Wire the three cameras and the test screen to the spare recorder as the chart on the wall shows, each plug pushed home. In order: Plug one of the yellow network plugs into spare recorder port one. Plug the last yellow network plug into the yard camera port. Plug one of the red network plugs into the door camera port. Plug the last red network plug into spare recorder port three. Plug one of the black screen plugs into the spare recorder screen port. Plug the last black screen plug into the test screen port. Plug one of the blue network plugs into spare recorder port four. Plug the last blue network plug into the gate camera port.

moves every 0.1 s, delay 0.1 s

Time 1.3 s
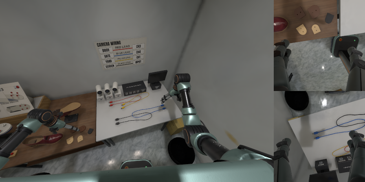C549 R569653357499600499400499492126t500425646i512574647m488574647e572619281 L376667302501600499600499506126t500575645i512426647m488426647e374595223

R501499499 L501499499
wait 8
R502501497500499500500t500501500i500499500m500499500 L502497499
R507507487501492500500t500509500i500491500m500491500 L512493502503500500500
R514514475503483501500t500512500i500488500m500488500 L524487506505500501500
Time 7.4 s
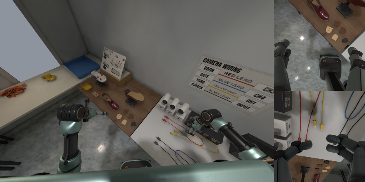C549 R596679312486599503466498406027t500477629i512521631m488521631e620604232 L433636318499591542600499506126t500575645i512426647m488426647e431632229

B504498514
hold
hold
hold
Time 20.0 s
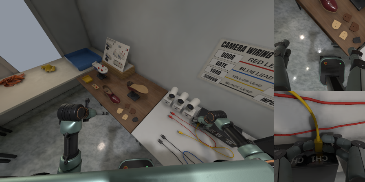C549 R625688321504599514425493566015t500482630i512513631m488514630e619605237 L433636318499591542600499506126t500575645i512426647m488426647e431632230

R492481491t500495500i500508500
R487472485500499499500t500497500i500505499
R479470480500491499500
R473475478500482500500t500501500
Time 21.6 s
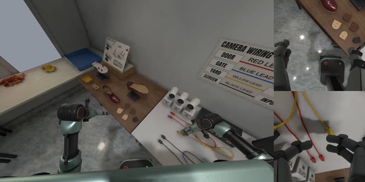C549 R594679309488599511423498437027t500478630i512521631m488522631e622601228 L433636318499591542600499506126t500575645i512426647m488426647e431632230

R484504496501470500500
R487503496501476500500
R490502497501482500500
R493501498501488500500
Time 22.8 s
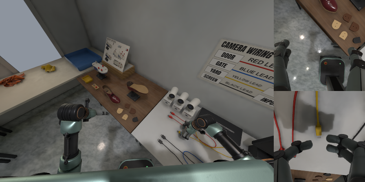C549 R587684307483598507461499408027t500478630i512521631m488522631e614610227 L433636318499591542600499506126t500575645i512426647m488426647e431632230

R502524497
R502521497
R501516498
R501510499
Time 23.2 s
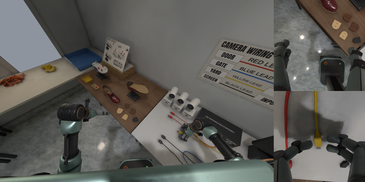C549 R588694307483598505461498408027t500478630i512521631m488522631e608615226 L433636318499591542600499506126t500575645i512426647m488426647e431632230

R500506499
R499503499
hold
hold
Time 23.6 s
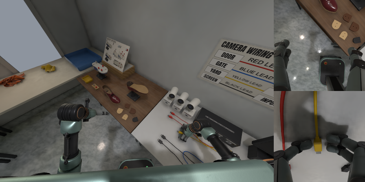C549 R588695307483598505461499408027t500478630i512521630m488522631e607616227 L433636318499591542600499506126t500575645i512426647m488426647e431632230

R501500500t500504500i500496500m500496500
Rt500505500i500495500m500495500
R501500500m500495500
R501500500t500503500i500496501m500495500
R501500500t500503500i500496501m500495500
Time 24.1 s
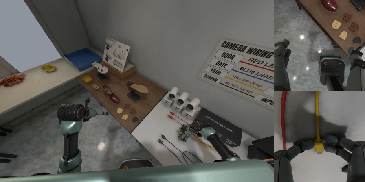C549 R588696307483598505461498408017t500482630i512516630m488516631e607616227 L433636318499591542600499506126t500575645i512426647m488426647e432632230

Ri500496501m500495500
Rt500503500i500496501m500495500
Rt500498500i500496501m500500499
Rt500502498i500498499m500497498
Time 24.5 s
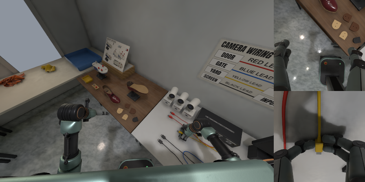C549 R588696307483598505461499408012t500483630i512513630m488513631e607616227 L433636318499591542600499506126t500575645i512426647m488426647e432632230

Rt500508495i500495497m500493496
Rt500514492i500492495m500489495
Rt500514492i500490495m500489494
Ri500489495
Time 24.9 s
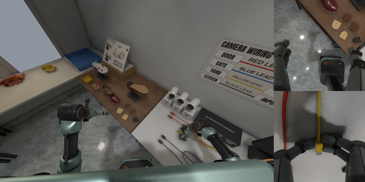C549 R588696307483598505461498408011t500485629i512513630m488512630e607616227 L433636318499591542600499506126t500575645i512426647m488426647e432632230

hold
R500498499
R500490499
R500480499500502500500
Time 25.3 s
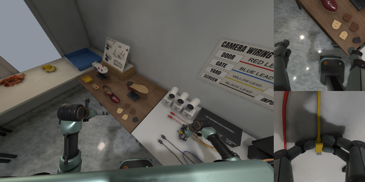C549 R588694307483598505461498408010t500485629i512512630m488512630e608615227 L433636318499591542600499506126t500575645i512426647m488426647e431632230

R502473503500513500500
R503473509501525500500
R503478512501532500500
R503484513500534501500
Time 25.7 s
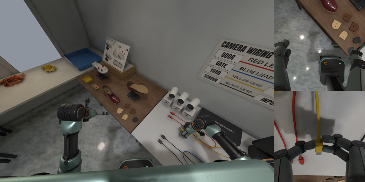C549 R590685310486598511436499423010t500485629i512512630m488512630e614609227 L433636318499591542600499506126t500575645i512426647m488426647e431632230

R503488513500534501500
R503490513501534501500
R503492512501534500500
R504494512501534500500
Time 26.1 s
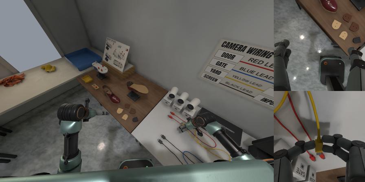C549 R592681316491598517408499462010t500485629i512512630m488512630e614610229 L433636318499591542600499506126t500575645i512426647m488426647e431632230

R503497512500534500500i500489493m500489495
R503500513500534500500
R503503513501534500500
R504505513501534500500
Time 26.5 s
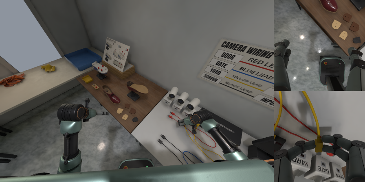C549 R594681322500598520400498510010t500485629i512512630m488512630e608616232 L433636318499591542600499506126t500575645i512426647m488426647e431632230

R505508514501534500500
R506510516501533500500
R508512517500528500500
R511512517500519499500
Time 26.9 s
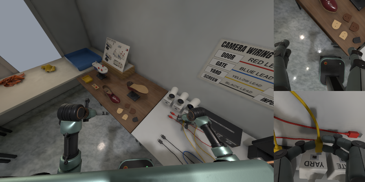C549 R597685328508598518415498552010t500485629i512512630m488512631e599622239 L433636318499591542600499506126t500575645i512426647m488426647e432632230

R512510515500510499500
R510506511501504500500
R506502506
hold
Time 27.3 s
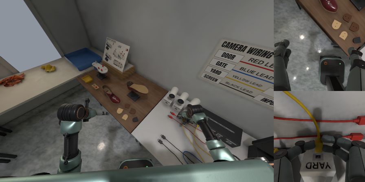C549 R601688333510598517420498560010t500485629i512512630m488512631e597623244 L433636318499591542600499506126t500575645i512426647m488426647e431632229

hold
hold
R500499500499500500500
R502498501499500501500
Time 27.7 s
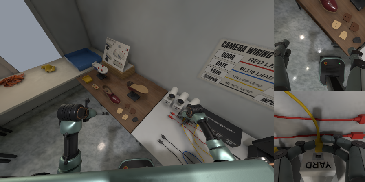C549 R601689334510598517420498560010t500485629i512512630m488512631e597623245 L433636318499591542600499506126t500575645i512426647m488426647e432632230

R504498503498501502500
R505498503498501502500
R504499503
R503499502499500501500
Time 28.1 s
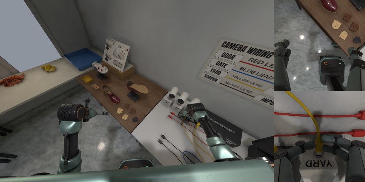C549 R602688335508599515421498561010t500485629i512512630m488512631e598622247 L433636318499591542600499506126t500575645i512426647m488426647e431632230

R503499502
R503499503
R503499504
R503499504
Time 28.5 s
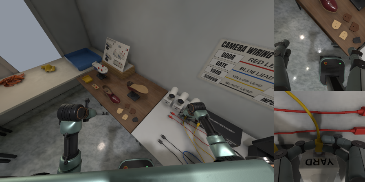C549 R604689337507599514421497561010t500485629i512512630m488512631e598622249 L433636318499591542600499506126t500575645i512426647m488426647e431632230

R504498504
R505498505t500513492i500488492m500490495
R505498505
R505498506
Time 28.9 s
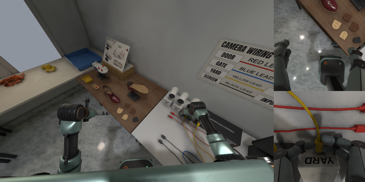C549 R605689338507599514421497561010t500485629i512512630m488512631e598621251 L433636318499591542600499506126t500575645i512426647m488426647e432632230

R505498506
R506498506
R506498507
R507498507
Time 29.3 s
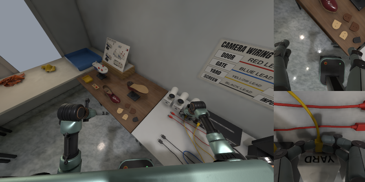C549 R606689339507599514421497561010t500485629i512512630m488512631e598621252 L433636318499591542600499506126t500575645i512426647m488426647e432632230

R506497506
R507497507
R508498509i500489495m500489494
R501500500500500500500
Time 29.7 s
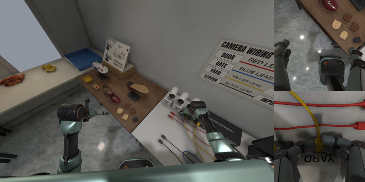C549 R607689340507599513421497561010t500485629i512512630m488512631e599621254 L433636318499591542600499506126t500575645i512426647m488426647e432632231

R501499500
R501499500
hold
hold
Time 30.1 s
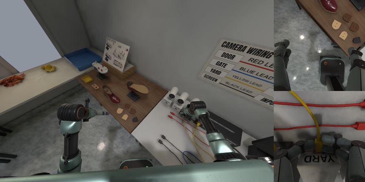C549 R606689339507599513421497561010t500485629i512512631m488512631e598621252 L433636318499591542600499506126t500575645i512426647m488426647e432632230

hold
R501497500501500500500
R500497499
R500498499
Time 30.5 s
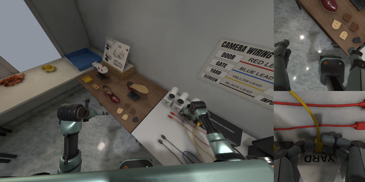C549 R605689338507599514421497561010t500485629i512512631m488512631e598621251 L433636318499591542600499506126t500575645i512426647m488426647e432632230

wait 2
R501498500t500507496i500494497m500494497
R501498501t500500499i500499500m500499500
R501498500t500498500i500501500m500501500
R500497499t500497500i500503500m500503500
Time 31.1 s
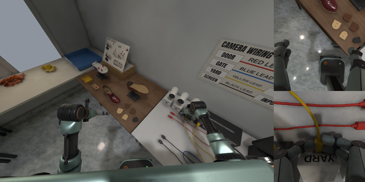C549 R606689339507599514421497561012t500484629i512512631m488513631e598621252 L433636318499591542600499506126t500575645i512426647m488426647e432632230

R498495497t500496500i500505500m500504500
R496492495t500493500i500509499m500508499
R492484491t500496500i500507500
R487475488500498500500
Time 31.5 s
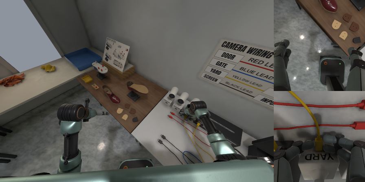C549 R605686337507599514421497561023t500478629i512519630m488518631e600621249 L433636318499591542600499506126t500575645i512426647m488426647e431632229

R480472484500491499500
R476476484499483498500
R476487491499475498500
R479497500499469497500
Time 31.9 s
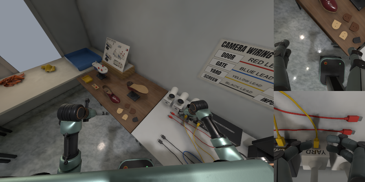C549 R596676332507599515412499547027t500477629i512521631m488522630e601621244 L433636318499591542600499506126t500575645i512426647m488426647e431632230

R482505505499467497500
R483506507499466497500
R483506507500465497500
R483505506501466497500
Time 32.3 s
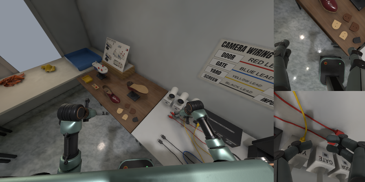C549 R589678334503599516400503502027t500477629i512522631m488522630e594624245 L433636318499591542600499506126t500575645i512426647m488426647e432632230

R483505506502466497500
R483505506502466497500
R484506506502466497500
R484506506502467497500
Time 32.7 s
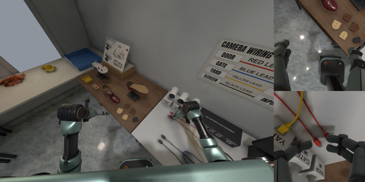C549 R581681337499598519412508454027t500477629i512522631m488522630e588627246 L433636318499591542600499506126t500575645i512426647m488426647e432632230

R486505505502471498500
R488503504502476498500
R491502503501482499500
R494500502501489500500
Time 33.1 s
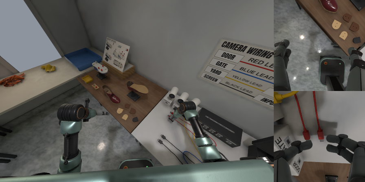C549 R576683339494598520436512424027t500477629i512522631m488522630e585628247 L433636318499591542600499506126t500575645i512426647m488426647e432632230

R497500500501495500500
hold
R500499499
R500498499500500500500
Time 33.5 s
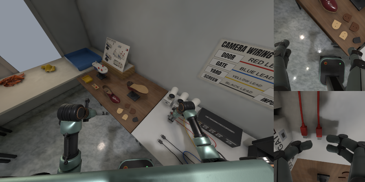C549 R575683340493598520441512420027t500477629i512522631m488522630e585628247 L433636318499591542600499506126t500575645i512426647m488426647e432632230

hold
R500500499
R501506500
R503513500
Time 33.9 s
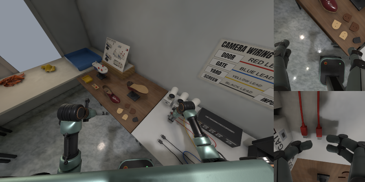C549 R575683340493598520441512420027t500477629i512522631m488522630e585628248 L433636318499591542600499506126t500575645i512426647m488426647e432632230

R503518499
R503520498
R501518499
R500513500500500500500
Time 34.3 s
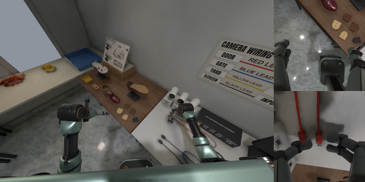C549 R576691340493598520441512420027t500477629i512522631m488522630e583628248 L433636318499591542600499506126t500575645i512426647m488426647e432632230

R499509500
R499505499
hold
R500500499
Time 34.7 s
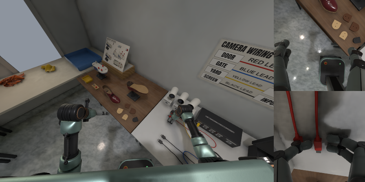C549 R576695340493598520441512420027t500477629i512521630m488522630e582628248 L433636318499591542600499506126t500575645i512426647m488426647e432632230

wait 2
Rt500506500i500496500m500495500
hold
Ri500495500m500495500
R500500499t500503500i500496500m500495500
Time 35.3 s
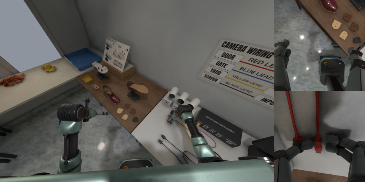C549 R576695340493598520441512420019t500482629i512518630m488518630e582628248 L433636318499591542600499506126t500575645i512426647m488426647e432632230

R500501499t500502500i500496500m500495500
Rt500503500i500496500m500495500
Rt500501500i500496500m500498500
Rt500501499i500499500m500498499
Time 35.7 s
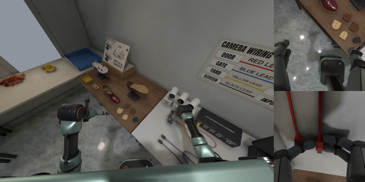C549 R576695340493598520441512420013t500484630i512514630m488514631e582628248 L433636318499591542600499506126t500575645i512426647m488426647e432632230

Rt500507496i500495497m500494497
Rt500512492i500491494m500490494
Rt500513492i500489494m500489494
Rt500513493i500488494m500488494
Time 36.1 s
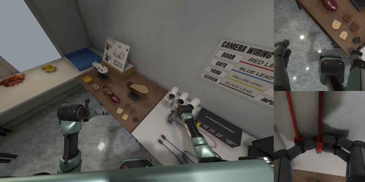C549 R576695340493598520441512420011t500485628i512514630m488513630e582628248 L433636318499591542600499506126t500575645i512426647m488426647e432632230

hold
hold
R499490499
R497479499500503500500
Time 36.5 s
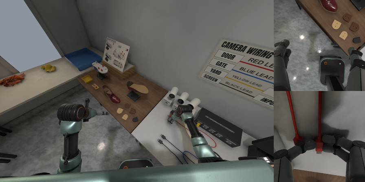C549 R576694340493598520441512420011t500486628i512514631m488513631e582628248 L433636318499591542600499506126t500575645i512426647m488426647e432632230

R494472505499514501500t500510494i500489494m500489494
R490472510499525501500t500508496i500491495m500491495
R487476514499531502500
R485481515498534502500
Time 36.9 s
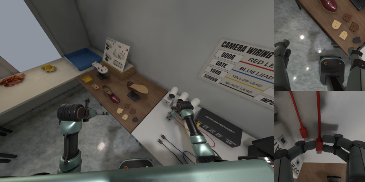C549 R572683344497598520420510441011t500485628i512514631m488513631e578629251 L433636318499591542600499506126t500575645i512426647m488426647e431632230

R486487516498534502500t500509495i500490494
R486491516499535502500t500508497i500491495
R487495515500535503500
R488498515500533503500
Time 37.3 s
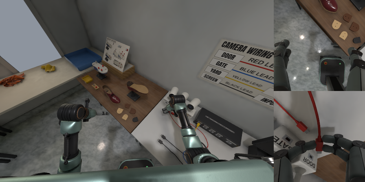C549 R567680350503598518401506486011t500485629i512513631m488513631e569629259 L433636318499591542600499506126t500575645i512426647m488426647e432632229

R488502515500534502500t500508496
R487505516500534502500
R487508517501534503500
R490509518501533502500
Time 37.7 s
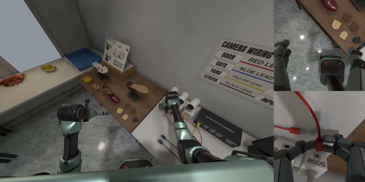C549 R562682357508599515406502534011t500485629i512513631m488513631e561627268 L433636318499591542600499506126t500575645i512426647m488426647e432632229

R496510519501527502500
R502510520502520501500i500491494
R507509516501511501500t500510495i500490493m500490494
R508507511t500511494i500489493m500489494
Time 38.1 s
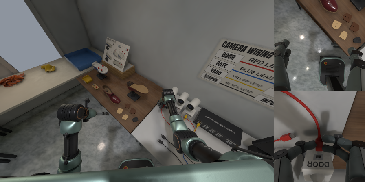C549 R562687365511599514420500560011t500485629i512513631m488513631e559622277 L433636318499591542600499506126t500575645i512426647m488426647e432632229

R506503506i500488492m500488493
Rt500508496i500491494m500491495
Rm500492495
hold
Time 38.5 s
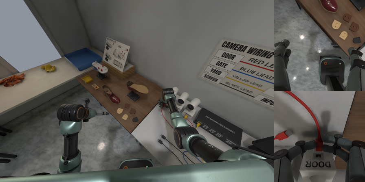C549 R563688367510599514421500561011t500485629i512513631m488513631e560621279 L433636318499591542600499506126t500575645i512426647m488426647e432632229

hold
hold
R501500499
hold
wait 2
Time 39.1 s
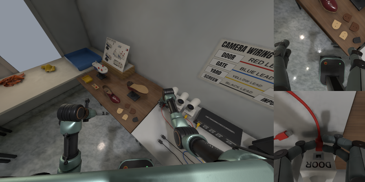C549 R564688366510599514421500561011t500485629i512513631m488513631e560621279 L433636318499591542600499506126t500575645i512426647m488426647e432632229

R501499499
R502498501
R503498502
R503498503
R503499502
R503499502
